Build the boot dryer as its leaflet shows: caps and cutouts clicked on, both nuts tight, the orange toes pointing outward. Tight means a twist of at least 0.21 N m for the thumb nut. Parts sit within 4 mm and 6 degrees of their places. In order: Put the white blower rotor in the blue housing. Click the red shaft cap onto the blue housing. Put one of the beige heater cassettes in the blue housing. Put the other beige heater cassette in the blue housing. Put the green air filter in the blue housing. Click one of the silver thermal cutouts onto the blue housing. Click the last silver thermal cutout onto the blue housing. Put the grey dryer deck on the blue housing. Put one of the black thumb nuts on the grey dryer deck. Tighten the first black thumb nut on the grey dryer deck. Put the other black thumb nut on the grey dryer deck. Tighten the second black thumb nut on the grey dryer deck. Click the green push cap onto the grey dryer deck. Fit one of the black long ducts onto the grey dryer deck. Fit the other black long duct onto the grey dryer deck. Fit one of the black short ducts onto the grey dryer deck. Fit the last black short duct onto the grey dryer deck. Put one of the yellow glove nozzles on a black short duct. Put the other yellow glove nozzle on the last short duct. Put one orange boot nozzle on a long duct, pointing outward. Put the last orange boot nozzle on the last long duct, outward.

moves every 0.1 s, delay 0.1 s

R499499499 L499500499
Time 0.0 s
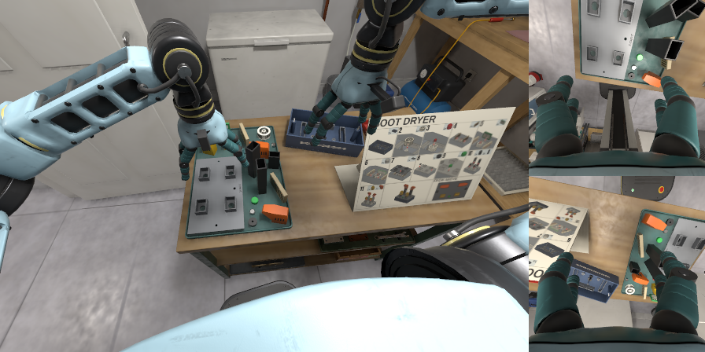C556 R541568325499600498404498472112t519434631i519566631m481566631r481434631e600504276 L473583313500600500597500525112t519566631i519434631m481434631r481566631e409548277 E484555

L493499498500499500500
L482498498500496500500e486491491
L467497498500493500500e474482482
L451496498500490500500e465480474
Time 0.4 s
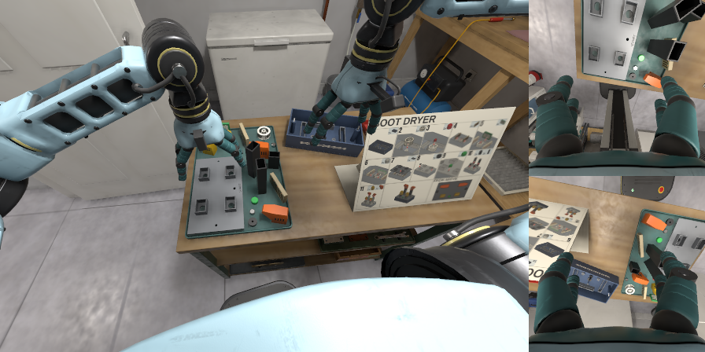C556 R541567325499600498404498472112t519434631i519566631m481566631r481434631e599504276 L470583313500600500596500527112t519566631i519434631m481434631r481566631e407547276 E484555

R499499498 L440495498500488500500e461486468
L433496497500487500500
L431496498500486500500
L431495499500486500500
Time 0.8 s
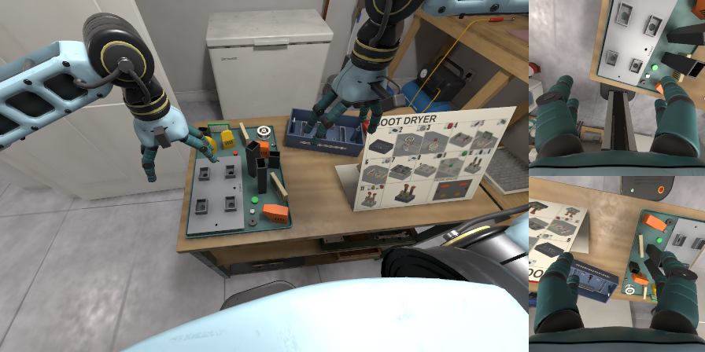C556 R541567325499600498404498472112t519434631i519566631m481566631r481434631e600504276 L453581313501600500592499539112t519566631i519434631m481434631r481566631e396542267 E484555

L432495499500486500500
L431496499500486501500
L431497497500486501500
L431496496500486501500
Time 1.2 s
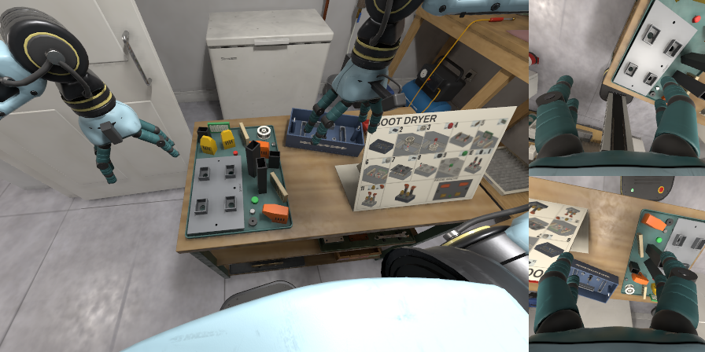C556 R541567325499600498404498472112t519434631i519566631m481566631r481434631e600504276 L431580313501600500585499552112t519566631i519434631m481434631r481566631e386543256 E484555

L432495494500486501500
L434494493500487501500
L436494488500487501500e487498470
L439495481500487501500
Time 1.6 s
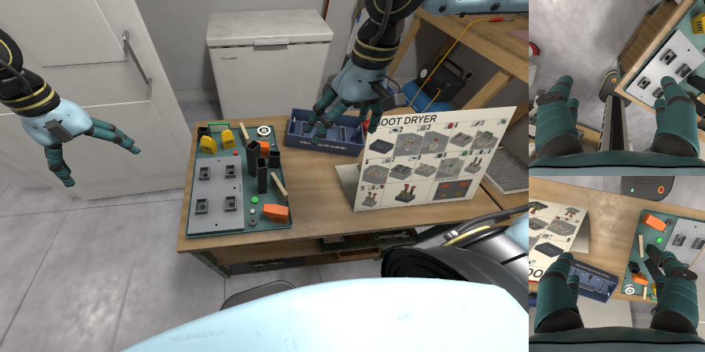C556 R541567325499600498404498472112t519434631i519566631m481566631r481434631e600504276 L410578312501600500577499564112t519566631i519434631m481434631r481566631e380544245 E484555

L443496473500487501500
L447497466500487501500
L449498460500487500500
L450498455499487500500
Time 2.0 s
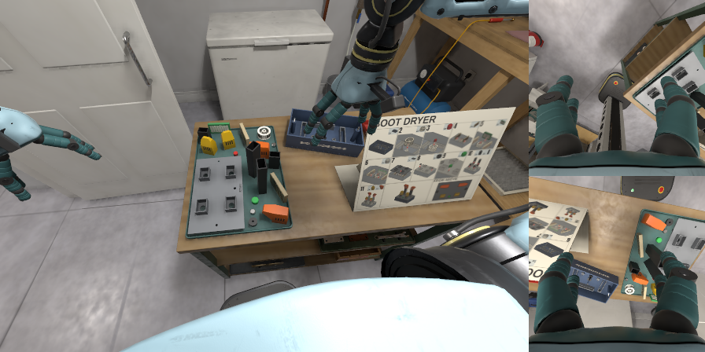C556 R541567325499600498404498472112t519434631i519566631m481566631r481434631e600504277 L392578304501600501567499574112t519566631i519434631m481434631r481566631e376544234 E484555

L451498452499488500500
L451497450499488501500
L451497450499488501500
L450498450500488501500
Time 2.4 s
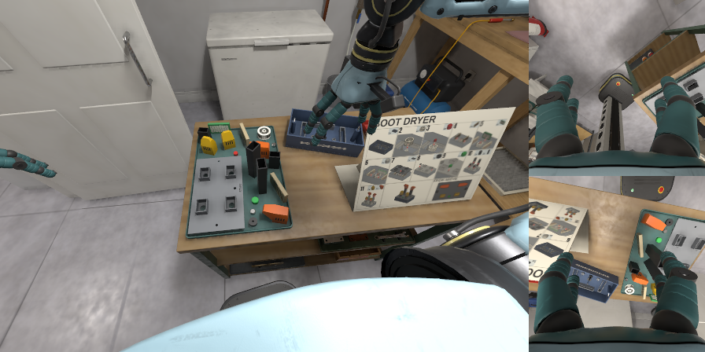C556 R541567326499600498404498472112t519434631i519566631m481566631r481434631e600504277 L377577290501600500556499583112t519566631i519434631m481434631r481566631e374546219 E484555

L450498450500488501500
R501500499 L451499451499488500500
L452499451499488500500
L453499451499488500500
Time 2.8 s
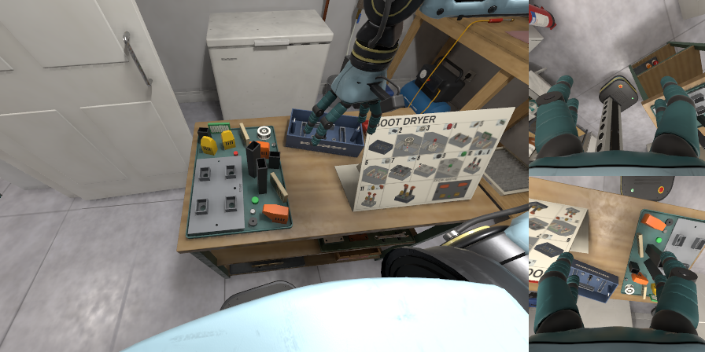C556 R541567326499600498404498472112t519434631i519566631m481566631r481434631e600504277 L361577275501600501545499589112t519566631i519434631m481434631r481566631e375547205 E484555

L454499451500488501500
L454500451500488501500
L459500456500489501500
L467499464499492501500
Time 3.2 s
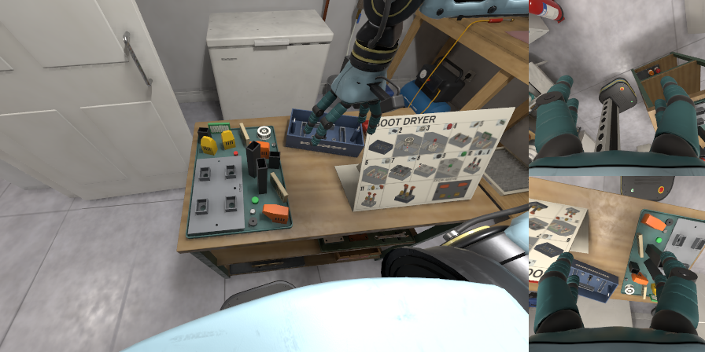C556 R541568326499600498404498472112t519434631i519566631m481566631r481434631e600504277 L346577260501600501533499594112t519566631i519434631m481434631r481566631e377547196 E484555

L478499477499495501500
L488499488
L496499495
hold
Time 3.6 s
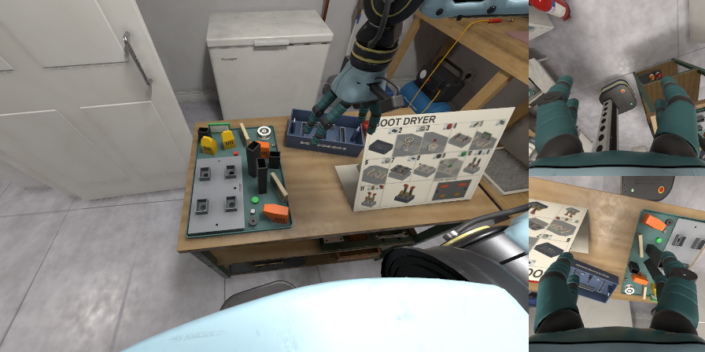C556 R541568326499600498404498472112t519434631i519566631m481566631r481434631e600504277 L338577253501600500527499596112t519566631i519434631m481434631r481566631e379547193 E484555

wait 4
L502498499
hold
L502498499
hold
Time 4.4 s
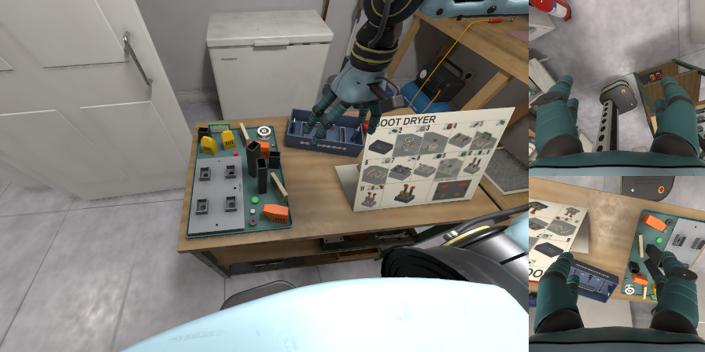C556 R541568326499600498404498472112t519434631i519566631m481566631r481434631e600504277 L338577252501600500527500596112t519566631i519434631m481434631r481566631e379547193 E484555

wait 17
B500500497
B500500490
B500500481
B500500472
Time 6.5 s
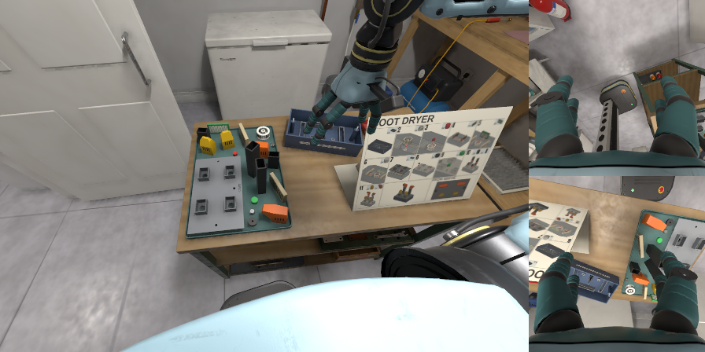C556 R541567326499600498404498472112t519434631i519566631m481566631r481434631e600504277 L339577253501600500527500596112t519566631i519434631m481434631r481566631e379547193 E484555

B500500463
B500500455
B500500448
B500500441
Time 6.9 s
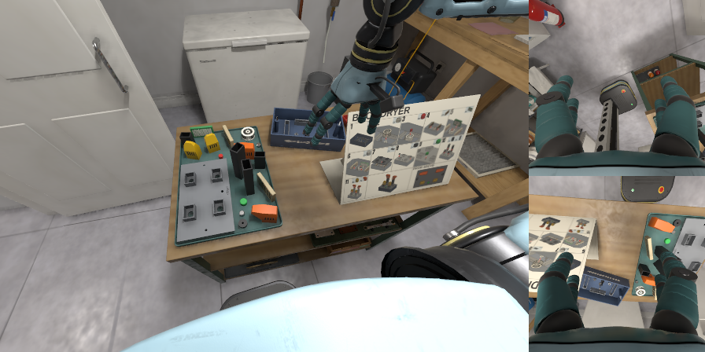C556 R541568326499600498404498472112t519434631i519566631m481566631r481434631e600504277 L339577253501600500527500596112t519566631i519434631m481434631r481566631e379547193 E484555

B500500435
B500500429
B500500424
B500500420
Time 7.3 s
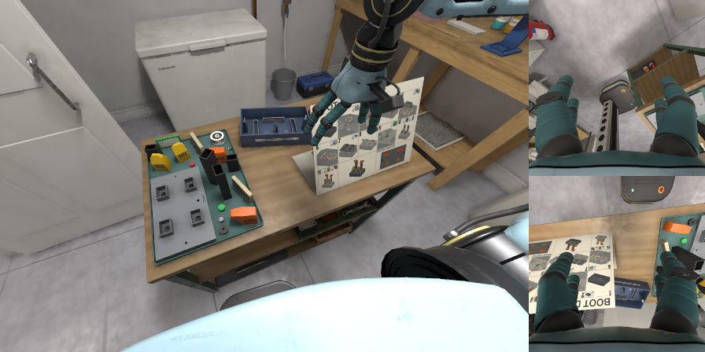C556 R541568326499600498404498472112t519434631i519566631m481566631r481434631e600504277 L339577253501600500527500596112t519566631i519434631m481434631r481566631e379547193 E484555

B500500417
B500500415
B500500413
B500500413
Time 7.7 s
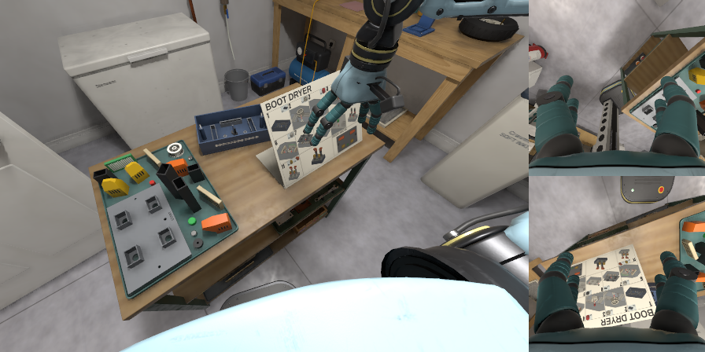C556 R541568326499600498404498472112t519434631i519566631m481566631r481434631e600504277 L339577252501600500527500596112t519566631i519434631m481434631r481566631e379547193 E484555

B500500414
B500500415
B500500417
B500500421
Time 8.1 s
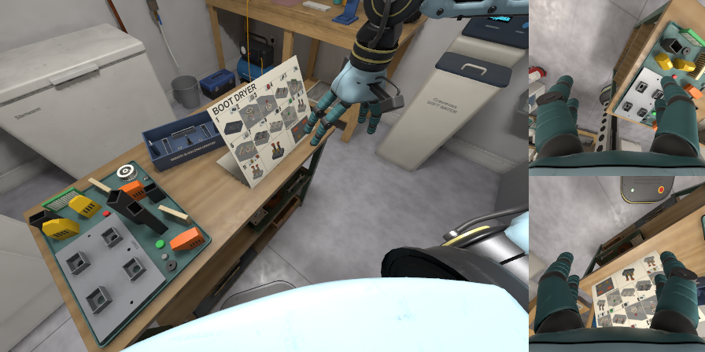C556 R541568326499600498404498472112t519434631i519566631m481566631r481434631e602504274 L339577252501600500527500596112t519566631i519434631m481434631r481566631e378547196 E484555

B500500426
B500500431
B500500436
B500500442
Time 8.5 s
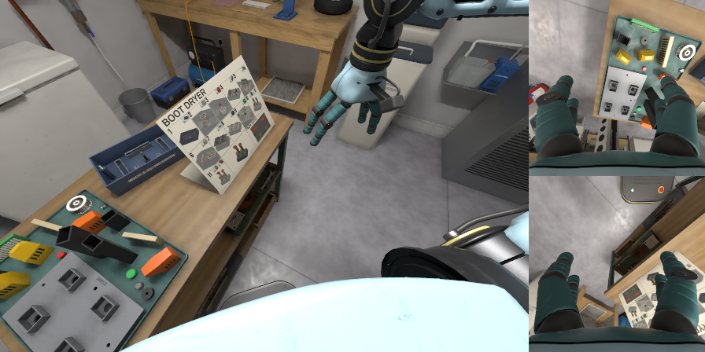C556 R541568326499600498404498472112t519434631i519566631m481566631r481434631e600504277 L339577252501600500527500596112t519566631i519434631m481434631r481566631e379547193 E484555

B500500450
B500500458
B500500466
B500500474
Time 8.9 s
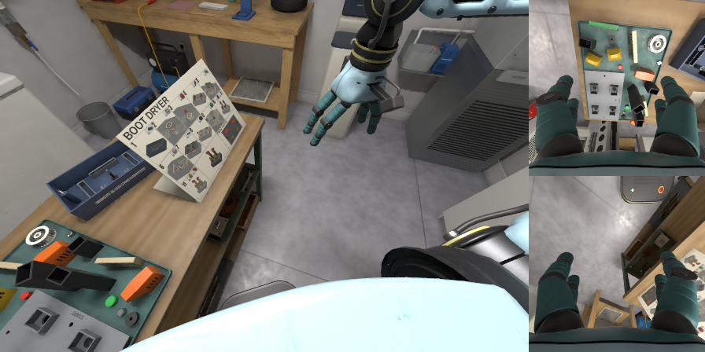C556 R541568326499600498404498472112t519434631i519566631m481566631r481434631e600504277 L338577252501600500527500596112t519566631i519434631m481434631r481566631e379547193 E484555

B500500483
B500500492
hold
hold
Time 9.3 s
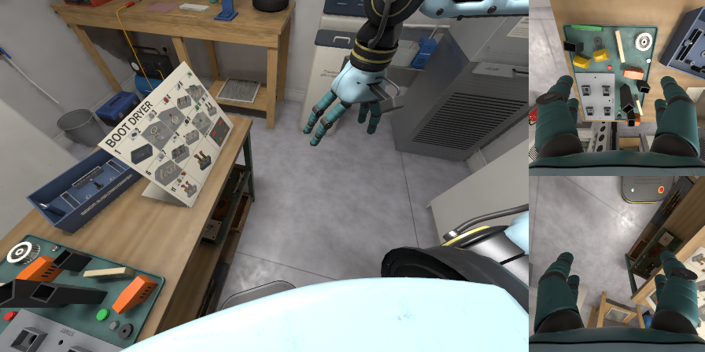C556 R541568326499600498404498472112t519434631i519566631m481566631r481434631e600504277 L338577252501600500527500596112t519566631i519434631m481434631r481566631e379547193 E484555

hold
E513498
E538495
E573491
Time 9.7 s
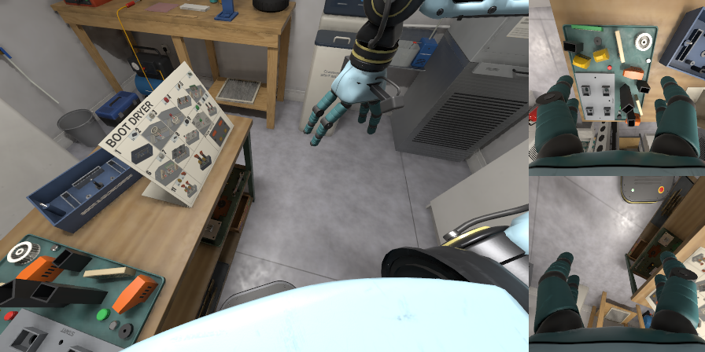C556 R542568325499600498404498473112t519434631i519566631m481566631r481434631e600504276 L339577254501600500528500596112t519566631i519434631m481434631r481566631e378547194 E485555

E606487
E631483
E642482
E640482
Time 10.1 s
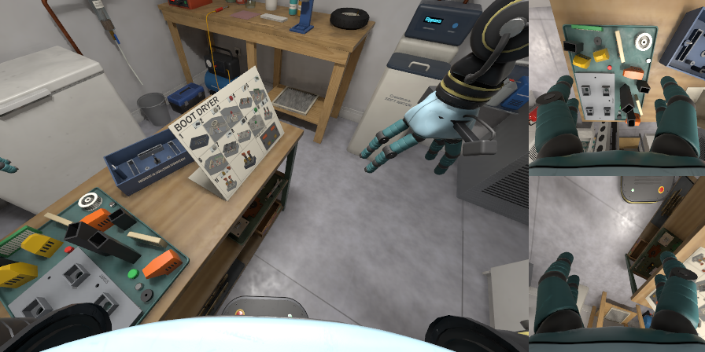C553 R574569303498600498400498509112t519434631i519566631m481566631r481434631e611505237 L359578309501600500561500580112t519566631i519434631m481434631r481566631e374548239 E506553

E622484
E593488
E556493
hold
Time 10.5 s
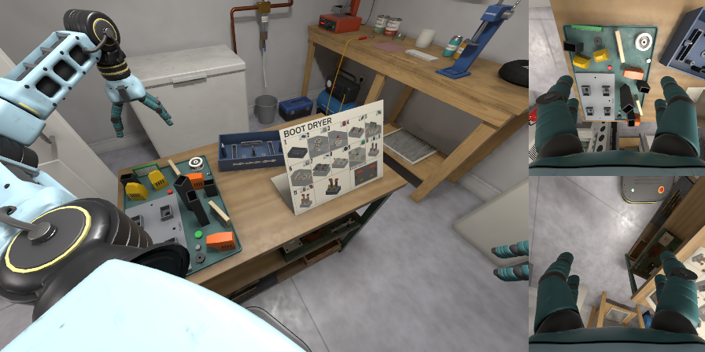C549 R602570254498600500419498559112t519434631i519566631m481566631r481434631e600506178 L420580370500600500593500537112t519566631i519434631m481434631r481566631e397550301 E537549

hold
hold
hold
hold
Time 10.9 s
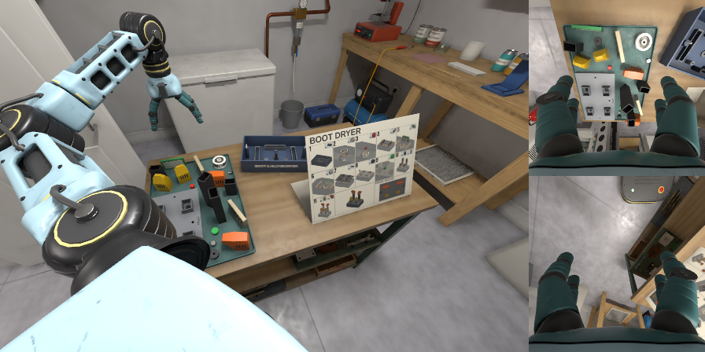C549 R604570244497600500425498567112t519434631i519566631m481566631r481434631e595507169 L434580377500600500596500528112t519566631i519434631m481434631r481566631e405550311 E542548

hold
L504506504t500495500i500505500m500505500r500495500
L508515511500501500500
L514527521t500495500i500505500m500505500r500495500
L519537529500502500500t500496500i500505500m500505500r500495500
L522542535t500493502i500511503m500511503r500489503
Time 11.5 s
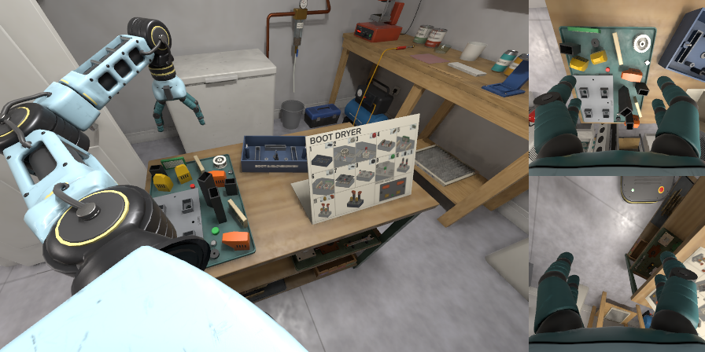C549 R604570244498600500425498567112t519434631i519566631m481566631r481434631e595507169 L436584380500600499596500528106t519561631i519439631m481439631r481561631e407550313 E542548

L523544537501502500500t500498500i500502500m500502500r500498500
L523544537501502500500t500492501i500512502m500512502r500488502
L523543536502502500500t500503499i500496499m500496499r500503499
L520537530502502500500t500495501i500508501m500508501r500492501
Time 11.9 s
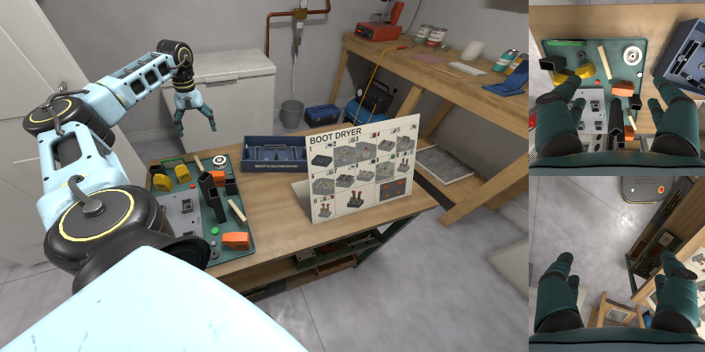C549 R604570244498600500425498567112t519434631i519566631m481566631r481434631e594507168 L443597391500600498597500526094t519556632i519445632m481445632r481555632e415551321 E542548

L516528524t500504499i500494498m500494498r500506498
L509516514
hold
L501502501
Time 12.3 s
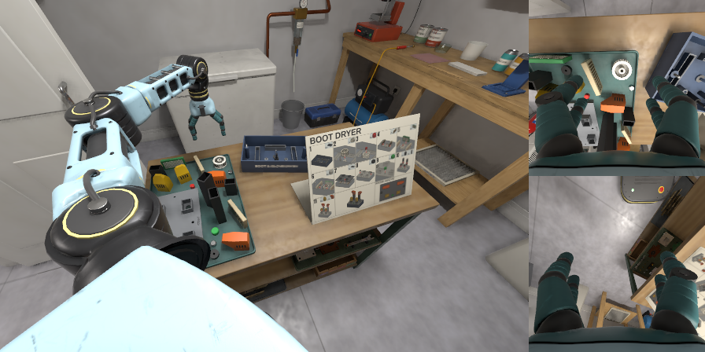C549 R604570244498600500425498567112t519434631i519566631m481566631r481434631e594507168 L448607400501600499597500524095t519556632i519445632m481445632r481555632e424553328 E542548

hold
hold
hold
hold
L502507498t500494500i500506500m500506500r500494500
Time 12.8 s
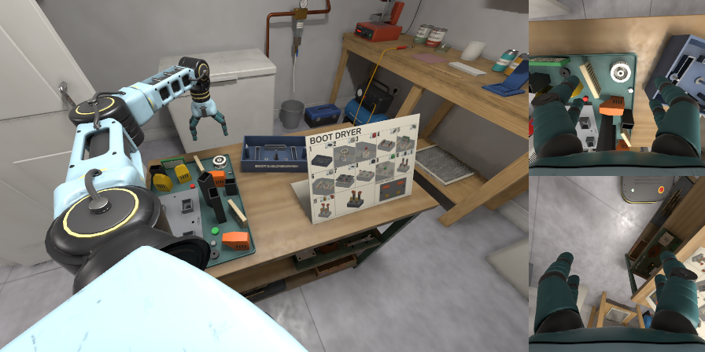C549 R604570244497600500425498567112t519434631i519566631m481566631r481434631e594507168 L449608400500600500597500524099t519558631i519442631m481442631r481558631e424554328 E542548

L504517497t500488500i500512500m500512500r500488500
L506532495i500512500m500512500r500488500
L507542493t500489500i500512500m500512500r500488500
L507549491t500498500i500504500m500504500r500495500
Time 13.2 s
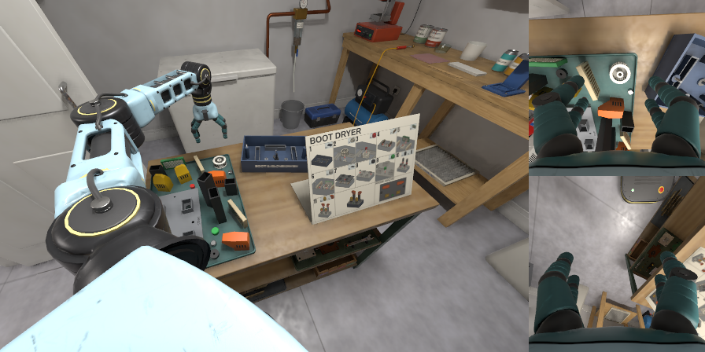C549 R604570244497600500425498567112t519434631i519566631m481566631r481434631e594507168 L450613400500600500597500524081t519548631i519451631m481451631r481549631e424555328 E542548

L507550491t500487499i500520499m500520499r500479499
L507543492t500496500i500505500m500505500r500495500
L506533493t500499500i500502500m500502500r500498500
L504520495t500501500i500496500m500496500
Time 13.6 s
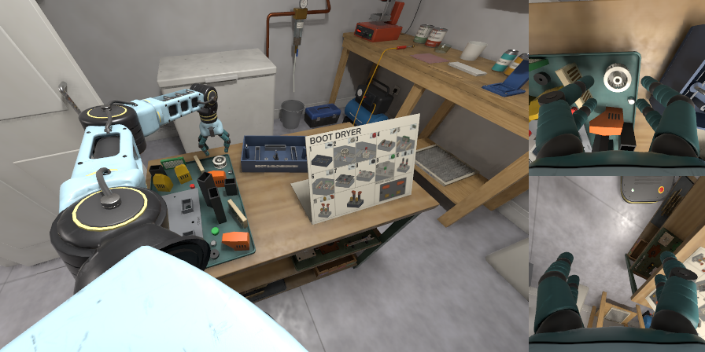C549 R604570244497600500425498567112t519434631i519566631m481566631r481434631e594507168 L452628398500600500597500524057t519538631i519465631m481465631r481535631e425558328 E542548

hold
L501503498
hold
hold
